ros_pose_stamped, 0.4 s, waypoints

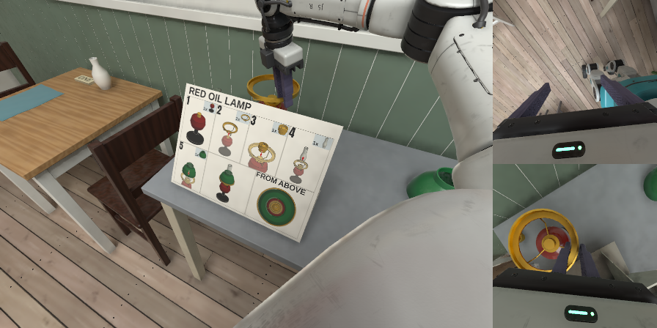R 546 -497 1017, -2 -26 -97, -98 22 -3, 24. L 210 307 1133, 0 0 -100, 0 -100 0, 128. Base. Head -37 45. Camera 135 -49 1352, 57 -42 -71, -60 -80 0
right_pose: {position: {x: 0.5455, y: -0.4967, z: 1.0172}, orientation: {x: 0.618, y: -0.775, z: 0.094, w: 0.090}}
right_gripper: {position: 0.0242}
left_pose: {position: {x: 0.2103, y: 0.3073, z: 1.1327}, orientation: {x: 1.000, y: 0.000, z: 0.000, w: 0.000}}
left_gripper: {position: 0.1280}
base: {forward: 0.0000, left: 0.0000, turn_left: 0.000}
head: {pan: -0.644, tilt: 0.785}

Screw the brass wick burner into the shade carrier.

right_pose: {position: {x: 0.5455, y: -0.4968, z: 1.0193}, orientation: {x: 0.619, y: -0.775, z: 0.093, w: 0.091}}
right_gripper: {position: 0.0420}
left_pose: {position: {x: 0.2105, y: 0.3073, z: 1.1328}, orientation: {x: 1.000, y: 0.000, z: 0.000, w: 0.000}}
base: {forward: -0.0001, left: 0.0000, turn_left: 0.000}
